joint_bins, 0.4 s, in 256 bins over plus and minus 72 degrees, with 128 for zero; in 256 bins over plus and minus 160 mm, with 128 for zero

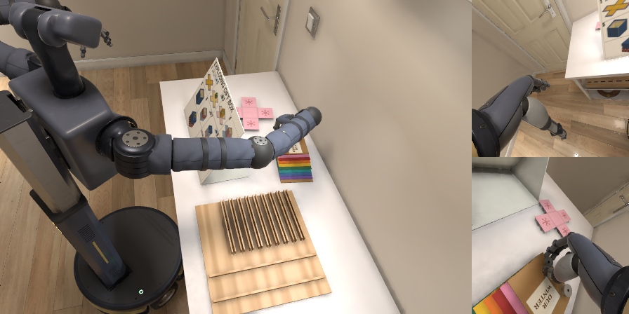R joints 80 41 -92 43 128 -68 -80, 651 -328 59, -1 0 -100, 32 95 0, 18, tips 14 29 124, 24 61 125, 6 64 125, -10 40 64, -21 39 58. L joints 61 124 -42 142 101 -58 30, 317 374 282, 0 0 -100, -100 0 0, 96, tips 15 12 123, 21 -106 124, 4 -106 125, -13 -107 122, -28 -104 102. Torso joints 664. Base. Camera -168 -729 1002, 50 38 -78, 66 -75 6

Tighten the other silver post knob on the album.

132 139 118 152 121 155 164 6 128 127 129 128 127 128 128 127 128 128 128 125 128 129 126 128 128 128 128 128 128 128 255 128 128 128 128 128 128 128 128 128 128 128 128 128 128 128 127 128 128 128
